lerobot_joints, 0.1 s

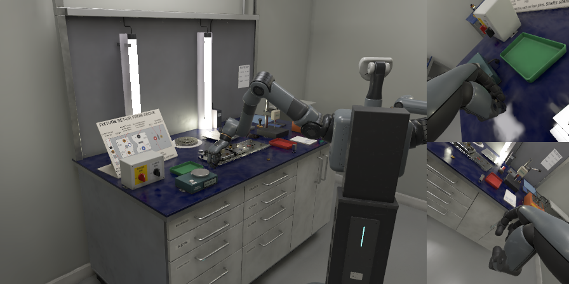R joints 68 82 -59 127 96 -52 4, 520 -122 174, 0 0 -100, 54 84 0, 10, tips 17 28 108, 26 65 109, 6 44 75, -13 40 67. L joints 23 134 -82 117 88 -60 143, 149 696 50, 0 -2 -100, 80 -60 1, 2, tips 17 -36 124, 24 -53 124, 6 -56 125, -13 -41 58. Torso joints 634. Base. Camera -1460 244 733, 91 26 -32, 27 -96 0
{"right_j1.pos": 68.0, "right_j2.pos": 82.1, "right_j3.pos": -58.9, "right_j4.pos": 126.9, "right_j5.pos": 95.6, "right_j6.pos": -52.2, "right_j7.pos": 3.9, "right_grip.pos": 11, "right_thumb_x.pos": 17.0, "right_thumb_y.pos": 27.7, "right_thumb_z.pos": 107.6, "right_index_x.pos": 25.6, "right_index_y.pos": 64.9, "right_index_z.pos": 109.2, "right_middle_x.pos": 5.6, "right_middle_y.pos": 43.9, "right_middle_z.pos": 74.9, "right_ring_x.pos": -13.1, "right_ring_y.pos": 40.1, "right_ring_z.pos": 66.5, "left_j1.pos": 23.3, "left_j2.pos": 134.4, "left_j3.pos": -81.5, "left_j4.pos": 117.1, "left_j5.pos": 87.5, "left_j6.pos": -59.8, "left_j7.pos": 142.9, "left_grip.pos": 3, "left_thumb_x.pos": 17.2, "left_thumb_y.pos": -35.7, "left_thumb_z.pos": 123.5, "left_index_x.pos": 24.0, "left_index_y.pos": -53.1, "left_index_z.pos": 124.1, "left_middle_x.pos": 5.6, "left_middle_y.pos": -56.3, "left_middle_z.pos": 124.5, "left_ring_x.pos": -13.4, "left_ring_y.pos": -40.9, "left_ring_z.pos": 58.0, "t1.pos": 634.3, "forward.pos": 0.0, "left.pos": 0.0, "turn_left.pos": 0.0}

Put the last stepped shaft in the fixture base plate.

{"right_j1.pos": 68.0, "right_j2.pos": 82.2, "right_j3.pos": -58.9, "right_j4.pos": 126.9, "right_j5.pos": 95.6, "right_j6.pos": -52.1, "right_j7.pos": 3.9, "right_grip.pos": 10, "right_thumb_x.pos": 17.1, "right_thumb_y.pos": 27.8, "right_thumb_z.pos": 107.6, "right_index_x.pos": 25.3, "right_index_y.pos": 65.0, "right_index_z.pos": 109.2, "right_middle_x.pos": 5.6, "right_middle_y.pos": 43.8, "right_middle_z.pos": 74.6, "right_ring_x.pos": -13.2, "right_ring_y.pos": 40.2, "right_ring_z.pos": 66.2, "left_j1.pos": 23.3, "left_j2.pos": 134.4, "left_j3.pos": -81.5, "left_j4.pos": 117.1, "left_j5.pos": 87.5, "left_j6.pos": -59.8, "left_j7.pos": 142.9, "left_grip.pos": 0, "left_thumb_x.pos": 17.8, "left_thumb_y.pos": -41.3, "left_thumb_z.pos": 122.0, "left_index_x.pos": 24.1, "left_index_y.pos": -50.5, "left_index_z.pos": 123.1, "left_middle_x.pos": 5.6, "left_middle_y.pos": -52.1, "left_middle_z.pos": 122.8, "left_ring_x.pos": -13.4, "left_ring_y.pos": -43.2, "left_ring_z.pos": 56.6, "t1.pos": 634.4, "forward.pos": 0.0, "left.pos": 0.0, "turn_left.pos": 0.0}
